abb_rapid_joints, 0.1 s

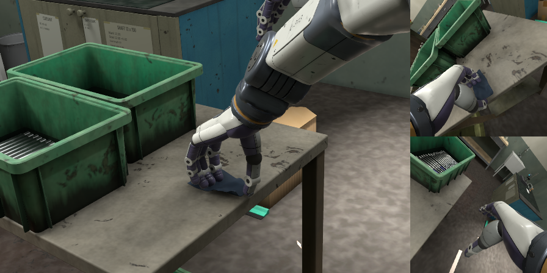R joints 102 10 -99 83 -114 75 -101, 623 48 912, 0 0 -100, 100 0 0, 96, tips 15 -12 123, 21 106 124, 4 106 125, -13 107 122, -28 104 102. L joints -43 115 18 113 62 -30 56, 524 374 796, -1 2 -100, -100 9 2, 48, tips 15 -18 124, 21 -80 125, 4 -81 125, -12 -79 121, -27 -80 109. Torso joints 565. Camera 74 962 1223, 58 -69 -43, -78 -62 -7
T_ROB_R: MoveAbsJ [102.1,9.8,-99.1,83.4,-113.6,74.9,-101.2], vmax, fine, tool0;
T_ROB_R: g_MoveTo 96.0;
T_ROB_R: Set_thumb [14.9,-12.0,123.1];
T_ROB_R: Set_index [21.1,105.6,124.2];
T_ROB_R: Set_middle [3.9,106.3,125.3];
T_ROB_R: Set_ring [-12.6,106.7,121.6];
T_ROB_R: Set_little [-28.2,104.3,102.2];
T_ROB_L: MoveAbsJ [-43.2,115.5,17.5,112.7,61.6,-30.0,55.8], vmax, fine, tool0;
T_ROB_L: g_MoveTo 47.7;
T_ROB_L: Set_thumb [15.3,-17.6,124.0];
T_ROB_L: Set_index [20.9,-79.7,125.4];
T_ROB_L: Set_middle [4.2,-80.9,125.0];
T_ROB_L: Set_ring [-12.5,-79.0,121.5];
T_ROB_L: Set_little [-27.4,-80.5,109.1];
Set_torso [564.7];

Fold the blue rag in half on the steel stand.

T_ROB_R: MoveAbsJ [102.1,9.6,-99.1,83.1,-113.5,74.9,-101.4], vmax, fine, tool0;
T_ROB_L: MoveAbsJ [-39.4,104.5,15.3,119.0,48.4,-33.6,58.9], vmax, fine, tool0;
T_ROB_L: g_MoveTo 51.3;
T_ROB_L: Set_thumb [15.4,-13.7,124.0];
T_ROB_L: Set_index [21.0,-80.7,125.2];
T_ROB_L: Set_middle [4.2,-79.6,124.8];
T_ROB_L: Set_ring [-12.4,-81.2,121.7];
T_ROB_L: Set_little [-27.4,-83.2,109.1];
